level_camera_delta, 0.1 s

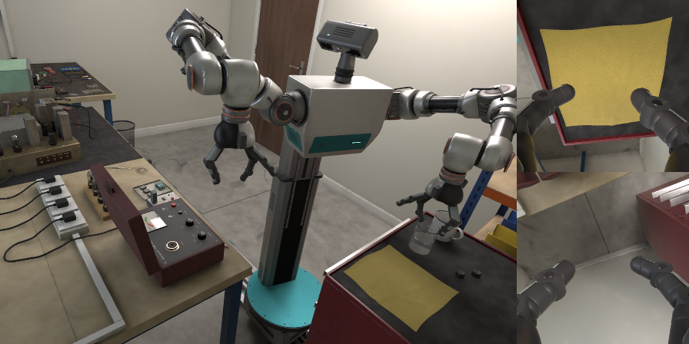R -19 408 699, 0 100 0, 92 0 39, 50, tips 0 -35 145, 23 102 129, 0 33 146, -23 102 129. L 565 541 773, 2 100 -2, 48 -3 -88, 50, tips 0 35 145, 23 -103 129, 0 -33 146, -23 -103 129. Base. Camera 1682, 6 48 87, 99 -11 0

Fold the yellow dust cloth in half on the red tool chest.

R500500500500500500499t500500500i500499500m500500500r500499500 L509514498499487500499t500500500i500499499m500500500r500499499 B500500500
